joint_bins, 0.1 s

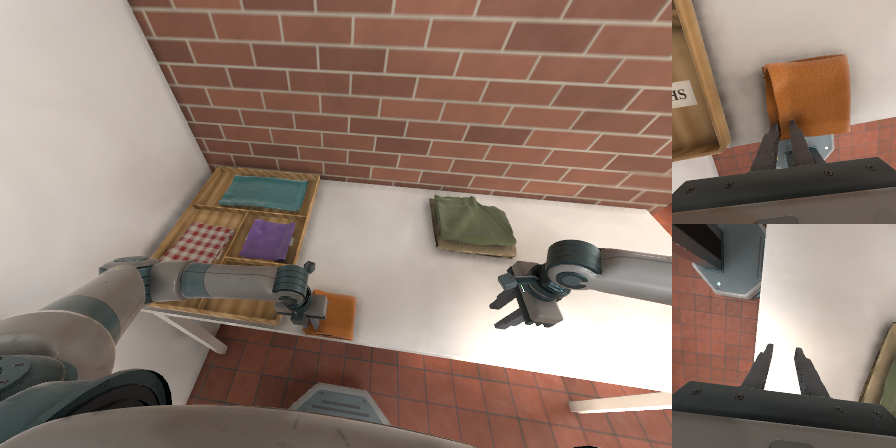R joints 90 70 -123 128 68 -65 -26, 409 -380 940, 0 0 -100, 100 0 0, 39. L joints 40 38 -85 125 43 -85 85, 357 116 824, 0 -10 -100, -1 -100 10, 20. Torso joints 857. Base. Head 8 50. Camera 130 9 1578, 64 9 -77, 14 -99 0

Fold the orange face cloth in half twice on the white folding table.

128 128 128 128 128 128 128 79 128 129 128 128 128 128 128 34 128 128 128 128 128 128
